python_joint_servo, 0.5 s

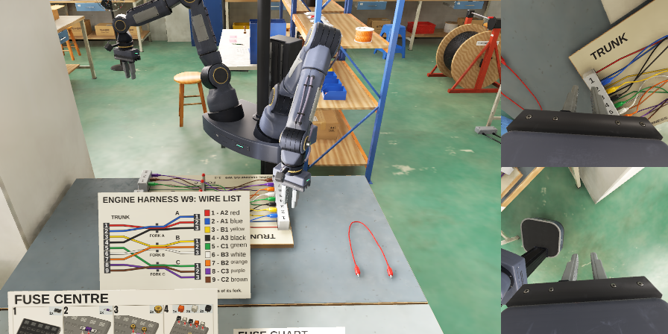R joints 16 2 -26 94 -14 71 -54, 304 -504 331, 0 0 -100, 26 -97 0, 23. L joints 46 22 9 109 -29 40 -10, 342 454 137, 0 -1 -100, 14 -99 1, 23. Torso joints 587. Base. Camera 1146 1047 878, -62 -59 -52, -69 72 0
right.servo_j([0.284, 0.032, -0.447, 1.640, -0.252, 1.244, -0.941])
right.gripper.move(0.023)
left.servo_j([0.810, 0.389, 0.149, 1.900, -0.510, 0.697, -0.169])
left.gripper.move(0.023)
torso.move(0.587)
base.move(0.000, 0.000, 0.000)

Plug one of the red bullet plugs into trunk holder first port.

right.servo_j([0.283, 0.032, -0.447, 1.640, -0.253, 1.244, -0.940])
left.servo_j([1.075, 0.486, 0.153, 1.569, -0.363, 0.835, -0.380])
